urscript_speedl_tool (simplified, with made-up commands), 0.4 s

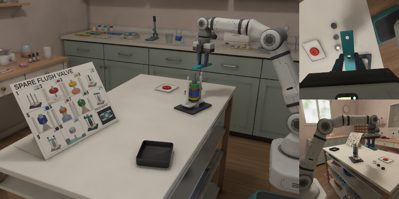R 295 408 1633, 0 100 0, 71 0 -70, 31. Base. Camera 597, 0 35 93, 100 0 0

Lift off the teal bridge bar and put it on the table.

speedl(in_tool([0.099, -0.003, 0.149, 0.00, 0.00, 0.00]), a=5)
rq_move(255)
set_base([0.000, 0.000, 0.000])
